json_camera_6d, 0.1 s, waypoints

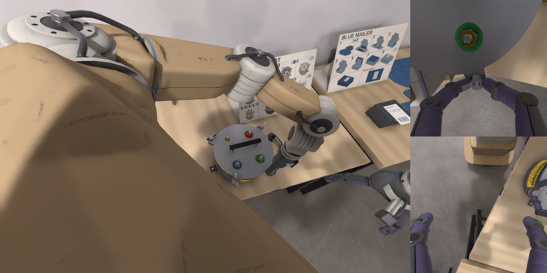R 369 162 433, 0 50 87, -57 -71 41, 126, tips 0 -74 146, 0 74 147. L 258 122 659, 1 51 86, 85 -45 26, 15, tips 0 13 145, 0 -18 146. Base. Head 55 60. Camera 799, 0 -50 -87
{"right": {"position": [0.369, 0.162, 0.433], "rotation": [-0.819, 0.498, -0.287, -0.574, -0.708, 0.411], "gripper": 0.126, "thumb": [0.000, -0.074, 0.146], "index": [0.000, 0.074, 0.147]}, "left": {"position": [0.258, 0.122, 0.659], "rotation": [-0.525, -0.729, 0.439, 0.851, -0.453, 0.265], "gripper": 0.015, "thumb": [0.000, 0.013, 0.145], "index": [0.000, -0.018, 0.146]}, "base": [0.000, 0.000, 0.000], "head": [0.959, 1.046]}

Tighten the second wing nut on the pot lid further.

{"right": {"position": [0.369, 0.161, 0.433], "rotation": [-0.819, 0.498, -0.286, -0.574, -0.708, 0.412], "gripper": 0.126, "thumb": [0.000, -0.074, 0.146], "index": [0.000, 0.074, 0.147]}, "left": {"position": [0.259, 0.122, 0.659], "rotation": [-0.524, -0.730, 0.439, 0.852, -0.453, 0.264], "gripper": 0.001, "thumb": [0.000, -0.002, 0.138], "index": [0.000, 0.009, 0.134]}, "base": [0.000, 0.000, -0.001], "head": [0.954, 1.046]}
